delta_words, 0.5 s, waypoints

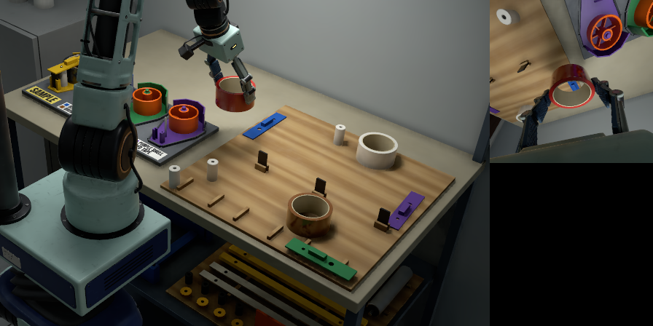R 27 796 1465, 27 93 26, -70 1 71, 92. Base. Camera 954, 4 57 82, 100 -7 0

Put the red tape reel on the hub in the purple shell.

R left 114 down 20 away 29 ccw 8 close 10 B500500500
